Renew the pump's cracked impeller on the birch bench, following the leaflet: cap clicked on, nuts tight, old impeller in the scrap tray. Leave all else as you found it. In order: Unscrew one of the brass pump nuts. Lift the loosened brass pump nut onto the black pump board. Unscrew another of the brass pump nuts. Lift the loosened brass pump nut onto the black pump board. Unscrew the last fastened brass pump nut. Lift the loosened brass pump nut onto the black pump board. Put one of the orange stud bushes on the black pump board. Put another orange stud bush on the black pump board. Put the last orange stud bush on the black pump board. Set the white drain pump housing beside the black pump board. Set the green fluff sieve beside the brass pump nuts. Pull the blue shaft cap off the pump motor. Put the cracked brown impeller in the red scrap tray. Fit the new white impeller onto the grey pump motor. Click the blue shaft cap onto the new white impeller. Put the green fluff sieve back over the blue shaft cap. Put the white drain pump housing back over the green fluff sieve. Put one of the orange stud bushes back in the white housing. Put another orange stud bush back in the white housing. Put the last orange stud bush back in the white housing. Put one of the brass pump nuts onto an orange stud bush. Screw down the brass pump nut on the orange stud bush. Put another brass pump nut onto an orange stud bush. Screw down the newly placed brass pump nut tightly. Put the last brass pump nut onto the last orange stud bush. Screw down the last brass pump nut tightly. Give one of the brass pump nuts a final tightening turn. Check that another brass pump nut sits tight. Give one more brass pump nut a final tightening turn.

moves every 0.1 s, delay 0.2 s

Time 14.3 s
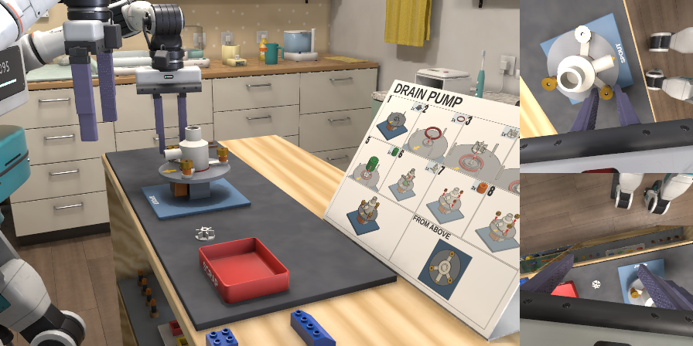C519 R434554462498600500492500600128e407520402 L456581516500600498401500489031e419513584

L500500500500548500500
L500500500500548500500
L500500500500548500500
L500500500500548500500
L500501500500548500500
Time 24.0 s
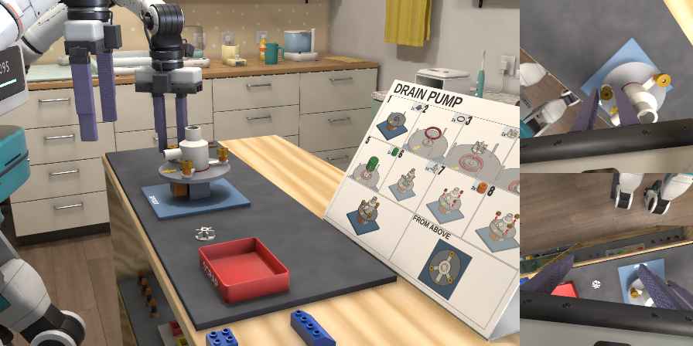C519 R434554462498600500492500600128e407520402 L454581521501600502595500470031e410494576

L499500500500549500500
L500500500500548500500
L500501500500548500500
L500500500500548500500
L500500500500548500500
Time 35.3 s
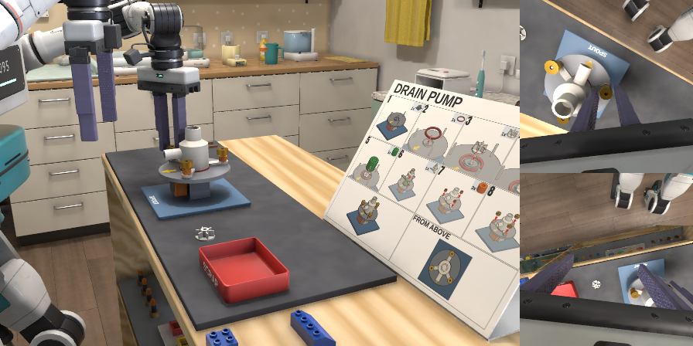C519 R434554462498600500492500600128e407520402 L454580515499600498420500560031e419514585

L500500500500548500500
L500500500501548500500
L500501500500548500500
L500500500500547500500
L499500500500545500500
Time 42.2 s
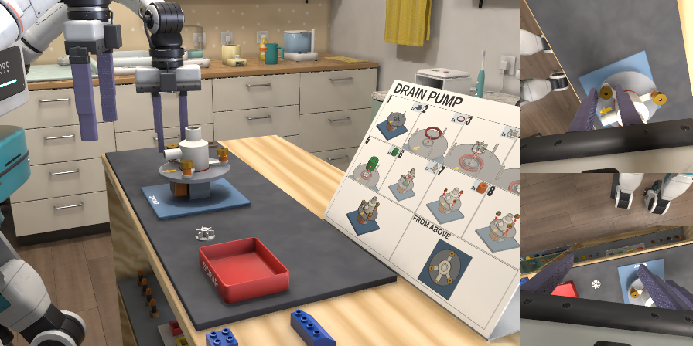C519 R434554462498600500492500600128e407520402 L453580520500600503599499516038e408492574

L500500501500501500500
L499500500500505500500
L499500500500510500500
L500501500500517500500
L500501500500526500500
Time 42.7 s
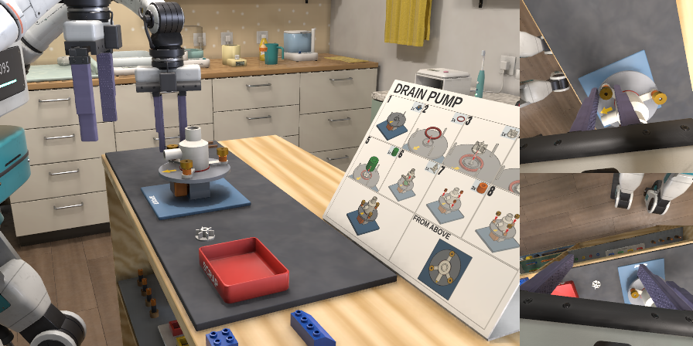C519 R434554462498600500492500600128e407520402 L453580520500600503599499513032e409492574

L500500500500536500500
L499500500500543501500
L500500500500546500500
L500500500500547500500
L500500500500548500500
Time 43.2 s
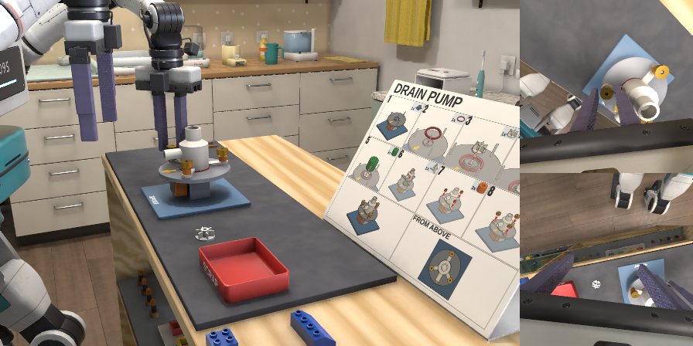C519 R433554462498600500492500600128e407520402 L454580521501600502590500457032e411496577

L500500500500548500500e504507505
L500500500500548500500
L500500500500548500500
L500500500500548500500
L500500501500548500500
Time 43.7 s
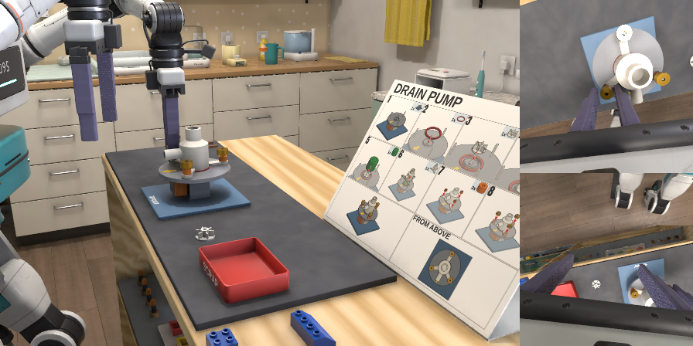C519 R433554462499600500492500600128e407520402 L457580520502600500520500402032e414501580

L500500500500548500500
L500501499500548500500
L500501500500548500500
L500500500500548500500e502506502
L500500500500548500500
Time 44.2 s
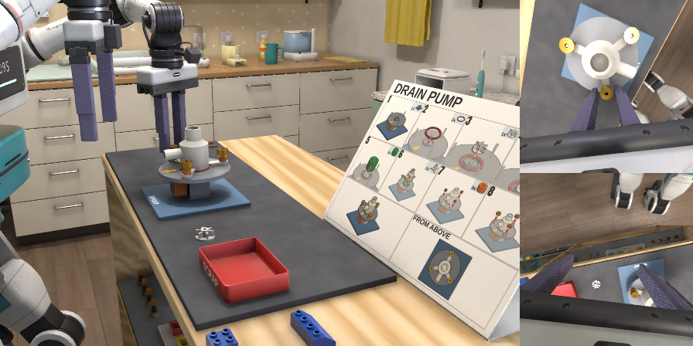C519 R433554462498600500492500600128e407520402 L457580517502600498434500425032e417507583

L500500500500548500500
L500500500500548500500
L500500501500548500500
L500500500500548500500
L500500499500548500500e502504499
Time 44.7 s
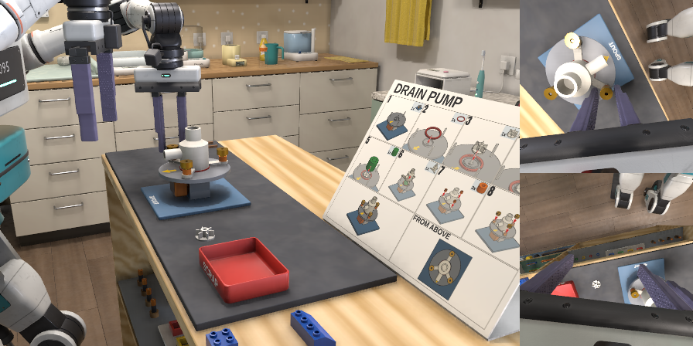C519 R434554462498600500492500600128e407520402 L456580516500600497400500508032e418511584

L500500500501548500500
L500500500501548500500
L499500499500548500500
L500500499500548500500
L500500500500548500500
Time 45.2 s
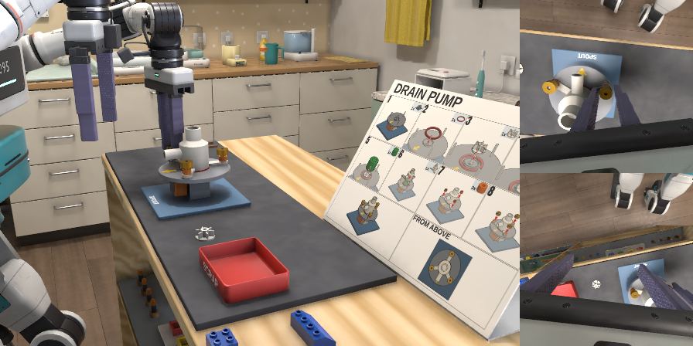C519 R433554462499600500492500600128e407520402 L453580516498600499447500585032e419515584

L500500500500548500500
L500500501500547500500
L500500501501544500500e501502499
L501500500501538500500
L501500499500531500500
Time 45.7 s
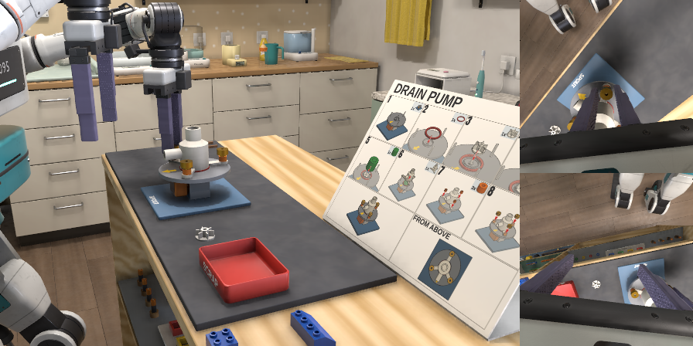C519 R434554462498600500492500600128e407520402 L452580517498600501536500593032e420519585

L500501500500521500500
L500500501500512500500
L499500500500506500500
hold
hold
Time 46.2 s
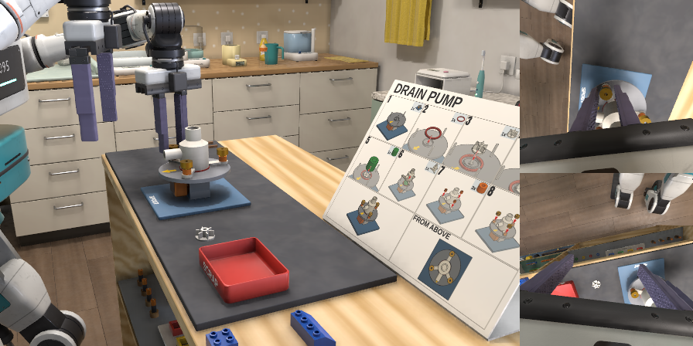C519 R434554462498600500492500600128e407520402 L452580519499600502577500564032e421520585

L500500500500500500469
hold
hold
hold
hold
hold
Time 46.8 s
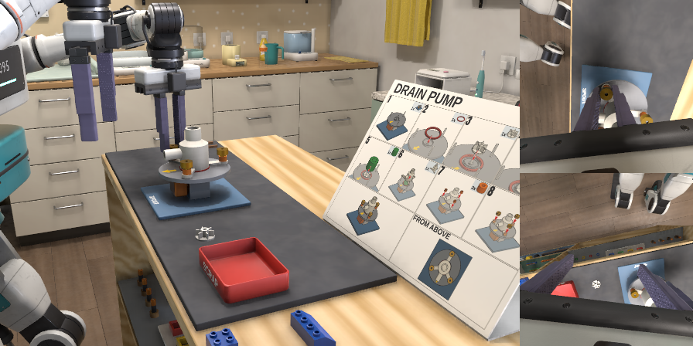C519 R434554462498600500492500600128e407520402 L452580519499600502578500562024e421520585

L500500500500499500500
L501500500500495500500
L501500500500491500500
L501500500500483500500
L500500500500473500500
L501499500500464500500
L501499500500457500500e498492500
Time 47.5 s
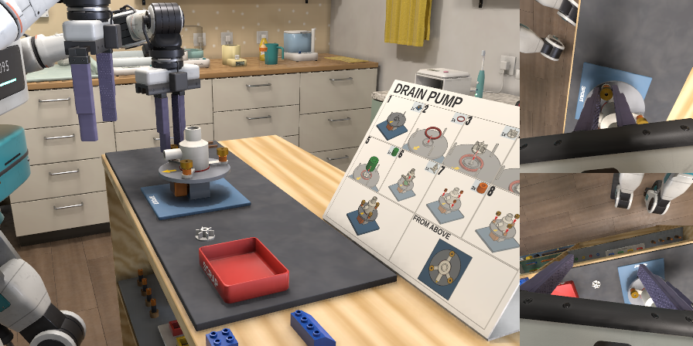C519 R433554462499600500492500600128e407520402 L452580519498600502568500574024e421520585

L501499500500454500500
L501498500500453500500
L501498501500452499500
L501498501500451499500
L501498501500451500500
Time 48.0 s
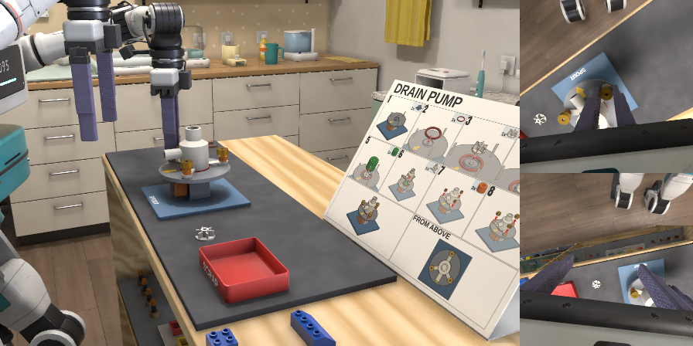C519 R433554462499600500492500600128e407520402 L452580516497600500494500600024e420517584

L500498501500452500500e497490498
L500497501500452500500
L500497501500452500500
L500497501501452500500
L500497501501452500500
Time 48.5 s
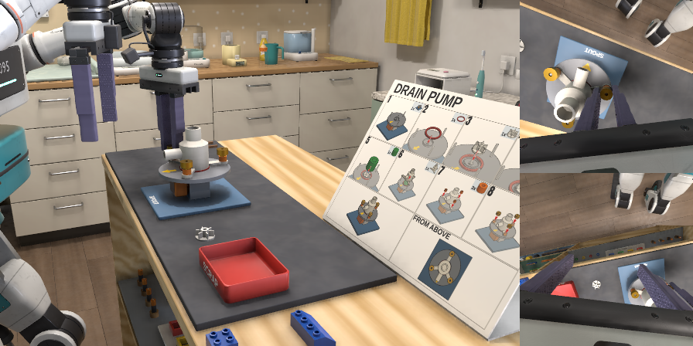C519 R434554462498600500492500600128e407520402 L454580515498600498416500554024e419513584

L499497501500452500500
L499497501500451500500
L499497501500451500500e495488497
L499497501500452500500
L499497501501452500500
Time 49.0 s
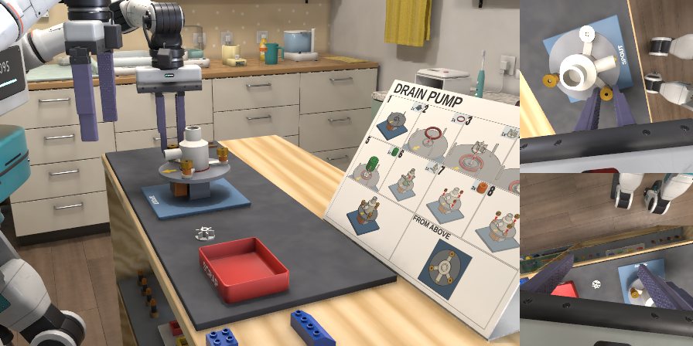C519 R434554462498600500492500600128e407520402 L457580516501600497406500465024e418510583

L499497501501452500500
L499497501500452500500
L499499500500452500500
L499500500500452501500e495489495
L500500500500452501500
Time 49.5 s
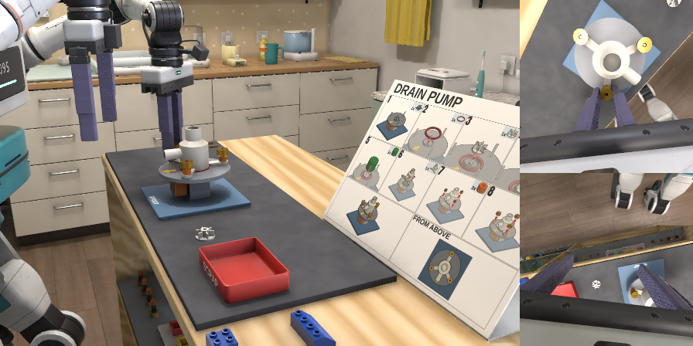C519 R433554462498600500492500600128e407520402 L457579519503600499472500404024e415504582

L499499500500452500500
L500499500500452500500
L499500500500452500500
L499500500500456500500
L500500500500473500500
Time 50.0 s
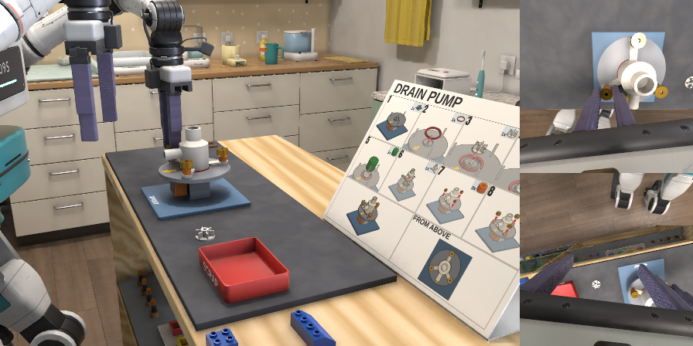C519 R434554462498600500492500600128e407520402 L456579521502600501560500420024e413499579

hold
L500500500500499500500
hold
L500500500500497500500
L500500500500480500500
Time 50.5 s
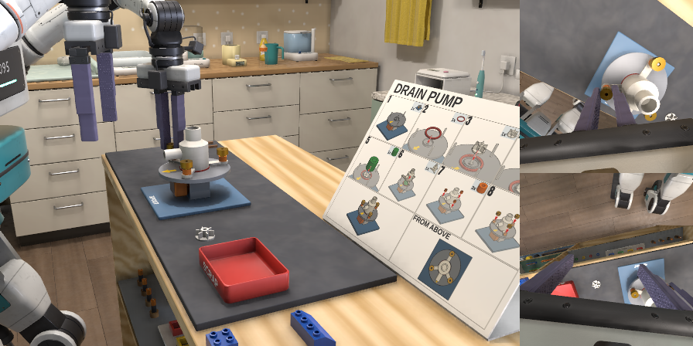C519 R434554462498600500492500600128e407520402 L454579521501600502588500452024e411496578

L500500500500464500500
L500499500500463500500
L500499500500470500500e494491492
L500500500500479500500
L500500501500488500500
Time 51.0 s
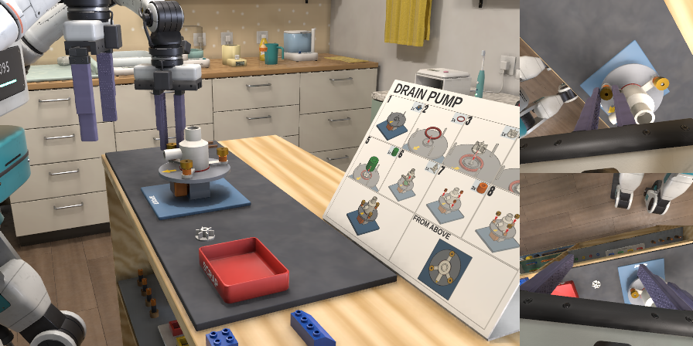C519 R433554462498600500492500600128e407520402 L453579520501600502600499493024e410494576

L500500501500494501500
hold
L500500500
hold
L500500500500501499500
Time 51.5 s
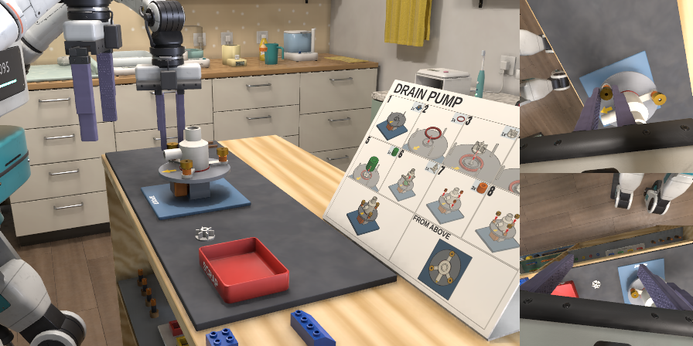C519 R434554462498600500492500600128e407520402 L453579520499600502599500516024e408492575

L500499499500502499500
L500497499500503500500
L500494500500505500500
L500493500500508500500
L499492501500512500500
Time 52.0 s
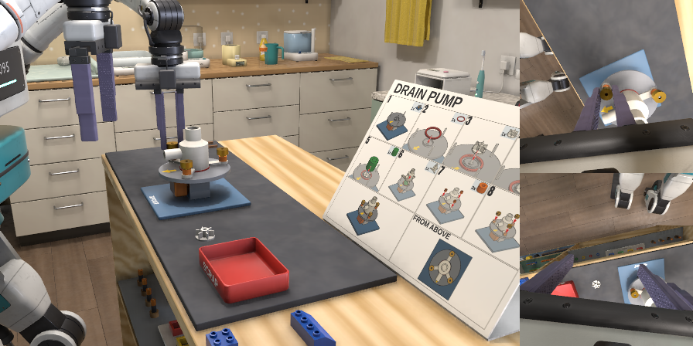C519 R434554462498600500492500600128e407520402 L453578520500600502599500512024e408492575

L499492501500514500500
L498493502500516500500
L497496504500517500500
L496499505500518500500
L495502506500518501500
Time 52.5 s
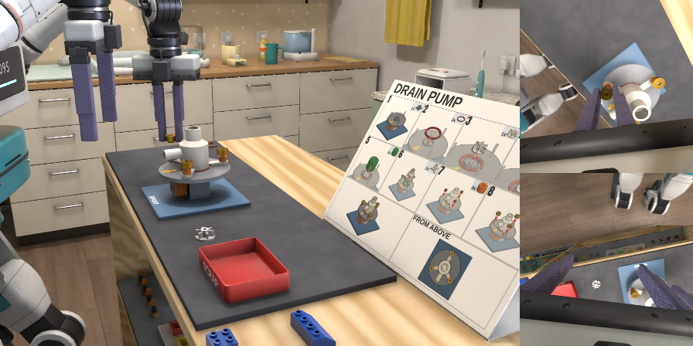C519 R434554462498600500492500600128e407520402 L453574521501600502599499486024e408492577

L495504506500518501500
L494504506500518500500
L495504507500517499500
L495504507500517500500
L495504507500518500500
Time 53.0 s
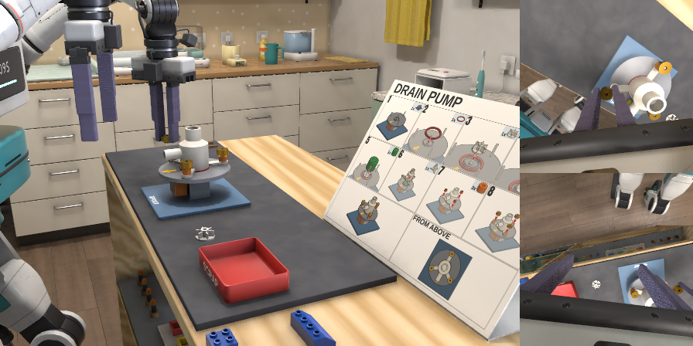C519 R434554462498600500492500600128e407520402 L451576525501600502588500453024e409493582

L496504506500518500500
L496504506501518500500
L495504506501518501500
L495504506500518500500
L495504506500517500500
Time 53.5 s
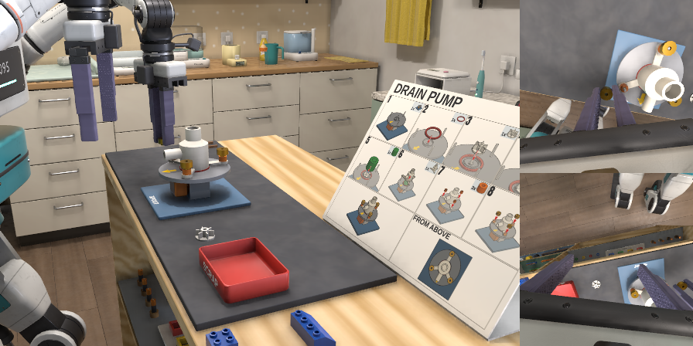C519 R434554462498600500492500600128e407520402 L449578528502600502567500426024e409495588

L495504506500517500500
L495504506500518500500
L494504506500518500500
L494504506500518501500
L495504505500518501500
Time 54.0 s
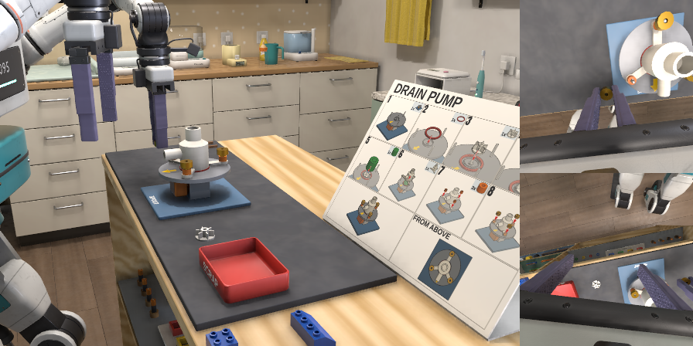C519 R434554462498600500492500600128e407520402 L447580531503600501537500407024e409497593

L496505505500518500500e499502506
L496505505500517500500
L496506505500517500500
L497507505500518500500
L498506504500518500500
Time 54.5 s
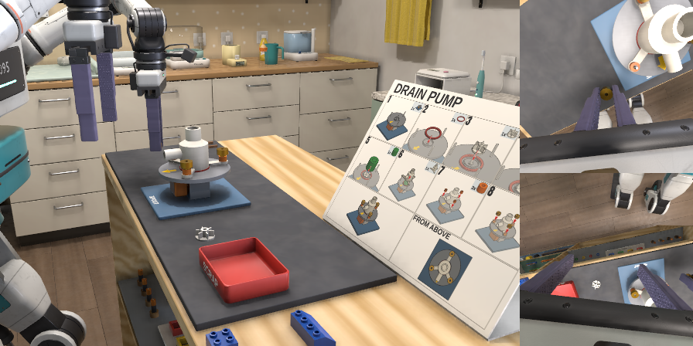C519 R433554462498600500492500600128e407520402 L445583533502600500504500400024e409499597

L497506503500518500500
L497507503500518500500
L498508502500517500500
L499509501500517500500
L499509501500518500500
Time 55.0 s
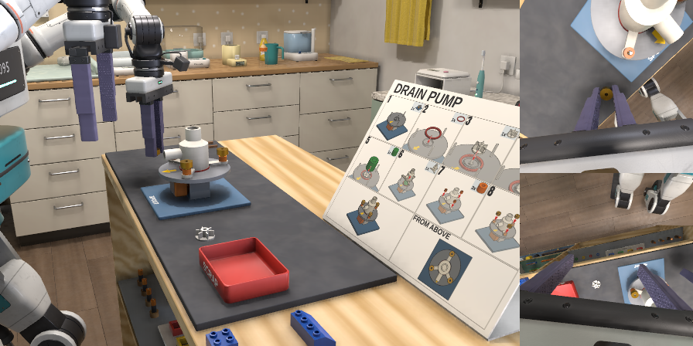C519 R434554462498600500492500600128e407520402 L444587535502600499469500405024e410503600

L499509501500518500500
L499509501500518500500
L500509500500518500500
L500509500500517500500
L500510500500517500500e502504500
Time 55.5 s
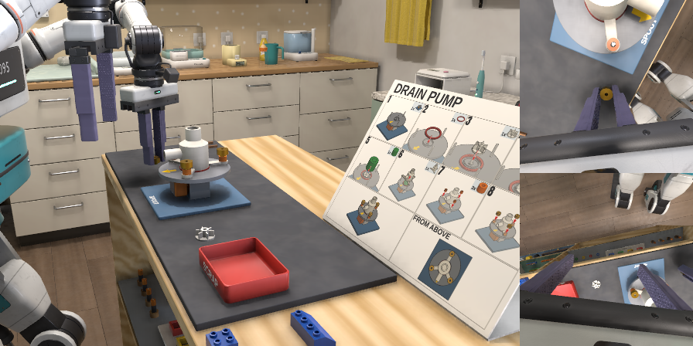C519 R434554462498600500492500600128e407520402 L444592534502600499438500422024e412508602

L500510500500518500500
L500510500500518500500
L500509500500516500500
L501508500500514500500
L500510500500510500500
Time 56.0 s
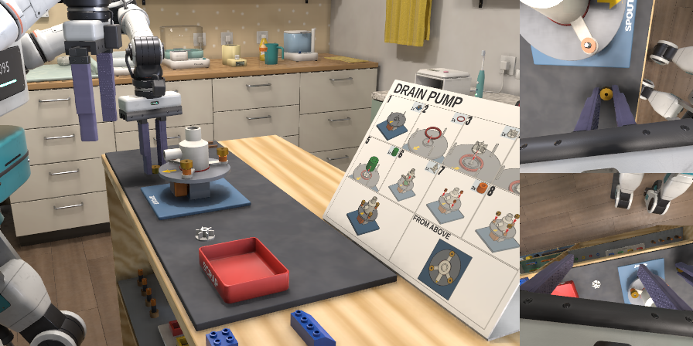C519 R434554462498600500492500600128e407520402 L444598533501600498415500447024e413511602

L500511500500506500500
L499508500500504500500
L500505500
hold
hold
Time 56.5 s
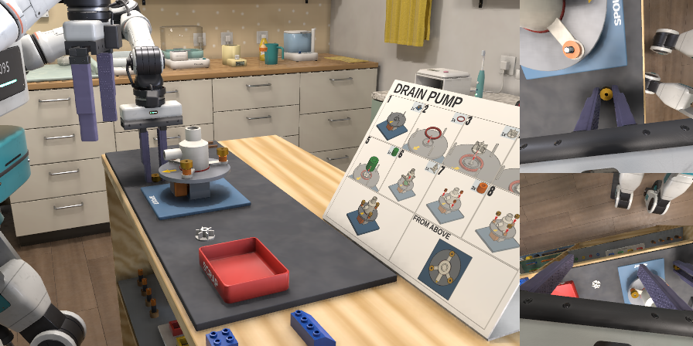C519 R434554462498600500492500600128e407520402 L443602533501600498408500460024e415515602

L500501500500500500515
L500501500500500500510
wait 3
L500500500
hold
L500498500500501500500
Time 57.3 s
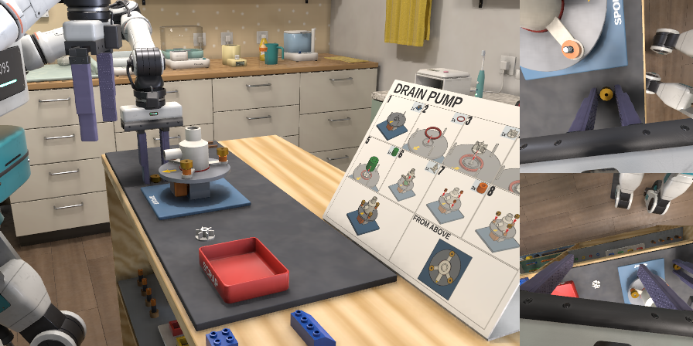C519 R434554462498600500492500600128e407520402 L443603533501600498408500460034e415515602

L500496500500502500500
L500492500500505500500
L500487500500508500500
L501483501500510500500
L503480500500513500500
L506480500500515500500
